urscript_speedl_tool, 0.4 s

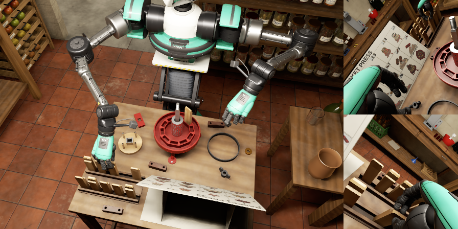R -240 1014 507, 0 100 0, -21 0 -98, 12, tips 15 34 124, 24 61 125, 7 61 125, -10 40 66, -21 39 59. L 228 871 617, 0 100 -1, 69 1 72, 25, tips 15 -27 125, 24 -67 126, 6 -67 126, -10 -40 66, -22 -39 60. Base. Camera 1146, 0 81 59, 100 0 0

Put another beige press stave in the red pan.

speedl(in_tool([0.000, 0.000, 0.003, 0.00, 0.00, 0.00]), a=5) # right
rq_move(250) # right
set_thumb([0.000, 0.009, 0.001]) # right
set_index([0.000, -0.013, 0.000]) # right
set_middle([0.000, -0.013, 0.000]) # right
set_ring([0.000, 0.000, 0.000]) # right
set_little([0.000, 0.000, 0.000]) # right
speedl(in_tool([0.000, 0.000, 0.000, 0.00, 0.00, 0.00]), a=5) # left
rq_move(187) # left
set_thumb([0.000, 0.000, 0.000]) # left
set_index([0.000, 0.000, 0.000]) # left
set_middle([0.000, 0.000, 0.000]) # left
set_ring([0.000, 0.000, 0.000]) # left
set_little([0.000, 0.000, 0.000]) # left
set_base([0.000, 0.000, 0.000])
